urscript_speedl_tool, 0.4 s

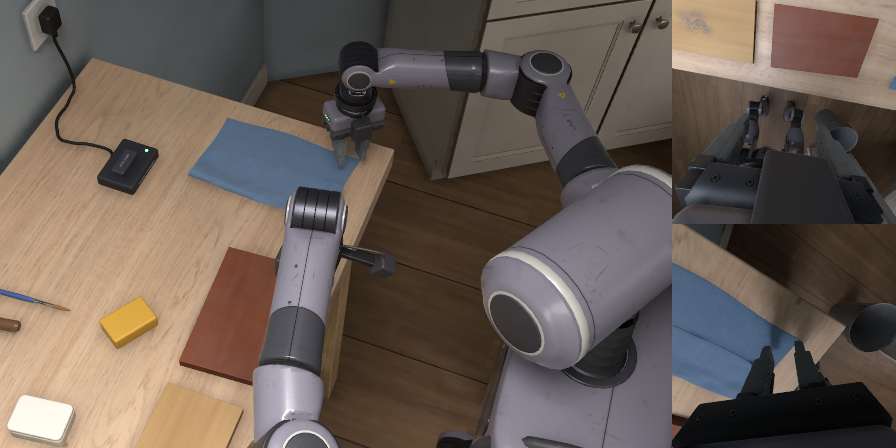R 94 1181 1041, 0 100 0, 93 0 36, 30. L 25 1025 623, 0 100 0, 34 0 94, 94. Camera 1215, 5 80 60, 100 -6 0

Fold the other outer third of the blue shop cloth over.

speedl(in_tool([0.004, 0.004, 0.005, 0.00, 0.00, 0.00]), a=5) # right
rq_move(173) # right
speedl(in_tool([0.000, 0.000, 0.000, 0.00, 0.00, 0.00]), a=5) # left
rq_move(0) # left
